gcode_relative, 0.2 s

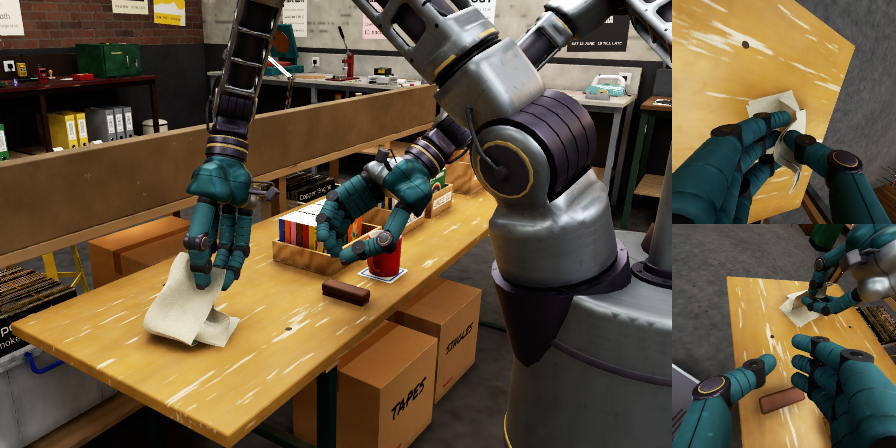R 419 374 146, -20 74 -64, 85 46 27, 25, tips 0 -28 232, 37 25 235, 0 25 234, -37 25 235. L 404 647 108, -38 21 -90, -79 43 44, 0, tips 0 14 232, 37 -2 231, 0 -14 236, -37 0 232. Camera -665 613 580, 92 -19 -33, -20 -98 1

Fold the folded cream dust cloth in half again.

T2 G91 G1 X9.2 Y-4.9 Z-19.3 A1.5 B2.0 C-0.2 S0.0
